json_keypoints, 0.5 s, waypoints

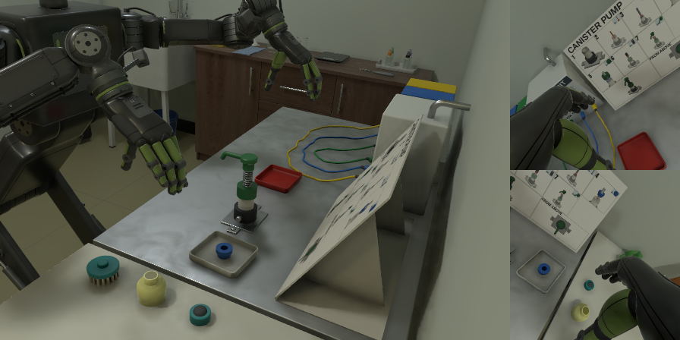R 479 -229 208, 0 0 -100, 100 0 0, 96, tips 15 -12 123, 21 106 124, 4 106 125, -13 107 122, -28 104 102. L 549 205 262, 0 0 -100, -100 0 0, 96, tips 15 12 123, 21 -106 124, 4 -106 125, -13 -107 122, -28 -104 102. Base. Camera 910 -747 563, -37 81 -46, 89 45 7
{"right": {"points": [479.1, -228.6, 327.8, 421.3, -228.6, 207.6, 537.3, -228.6, 207.9], "thumb": [14.9, -12.0, 123.1], "index": [21.1, 105.6, 124.2], "middle": [3.9, 106.3, 125.3], "ring": [-12.6, 106.7, 121.6], "little": [-28.2, 104.4, 102.2]}, "left": {"points": [548.5, 205.6, 382.3, 490.7, 205.4, 262.2, 606.7, 205.5, 262.4], "thumb": [15.0, 12.0, 123.1], "index": [21.1, -105.6, 124.2], "middle": [4.0, -106.2, 125.3], "ring": [-12.6, -106.9, 121.5], "little": [-28.2, -104.4, 102.2]}, "base": [0.0, 0.0, 0.000]}

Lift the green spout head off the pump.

{"right": {"points": [483.8, -229.6, 325.1, 425.4, -229.5, 205.3, 541.4, -229.4, 204.9]}, "left": {"points": [553.4, 204.0, 379.6, 494.9, 203.9, 259.9, 610.9, 204.0, 259.4]}, "base": [0.4, -0.2, 0.000]}
